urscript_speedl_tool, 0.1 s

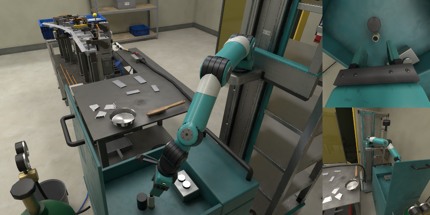R -12 718 541, -34 94 3, 8 0 100, 50. Camera 851, 0 56 83, 100 -1 0

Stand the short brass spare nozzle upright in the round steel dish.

speedl(in_tool([-0.012, -0.009, 0.117, 0.00, 0.00, 0.00]), a=5)
rq_move(120)
